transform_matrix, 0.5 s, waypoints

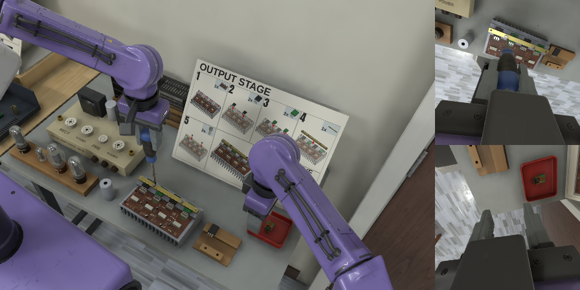R 428 -221 973, 0 0 -100, 100 2 0, 46. L 412 67 1048, 1 0 -100, 20 -98 0, 29. Base. Camera 10 -355 1709, 55 33 -76, 56 -83 4
right matrix: -0.024 1.000 -0.001 0.428 1.000 0.024 0.001 -0.221 0.001 -0.001 -1.000 0.973; gripper: 0.046
left matrix: 0.979 0.203 0.015 0.412 0.203 -0.979 0.001 0.067 0.015 0.002 -1.000 1.048; gripper: 0.029
base: 0.000 0.000 0.000

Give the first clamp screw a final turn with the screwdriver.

right matrix: -0.024 1.000 0.000 0.429 1.000 0.024 0.002 -0.221 0.002 0.000 -1.000 0.973
left matrix: 0.934 0.356 0.017 0.412 0.356 -0.935 0.008 0.072 0.019 -0.002 -1.000 1.047; gripper: 0.000
